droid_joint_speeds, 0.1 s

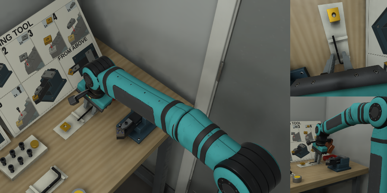R joints 18 -4 114 4 58 78, 616 -162 21, 21 -1 -98, 97 -13 21, 23. Camera 47 561 1351, 27 -52 -81, -86 -51 5

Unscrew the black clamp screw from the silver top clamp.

[-0.01, -0.05, -0.08, -0.05, 0.13, 0.21, 0.79]
